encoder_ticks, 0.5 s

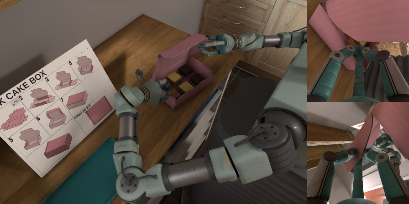R joints 6 67 -25 123 -6 19 -45, 453 -201 998, 58 81 10, -78 59 -23, 0, tips 0 -10 146, 5 4 146, -6 4 145. L joints 57 45 -58 104 -85 71 -73, 456 59 940, -9 -86 -50, -6 -50 87, 0, tips 0 9 148, 5 1 146, -5 1 146. Torso joints 325. Base. Camera 103 619 1686, 37 -50 -78, -79 -61 1
2116,2808,1766,3448,1975,2262,1533,0,0,-10,146,5,4,146,-6,4,145,2693,2561,1390,3235,1078,2859,1214,0,0,9,148,5,1,146,-5,1,146,325,0,0,2048

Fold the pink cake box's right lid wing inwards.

2092,2819,1771,3465,1969,2280,1524,39,0,-29,146,24,14,147,-25,14,146,2688,2558,1386,3233,1075,2857,1211,31,0,-17,131,-24,14,122,23,13,122,325,0,0,2048
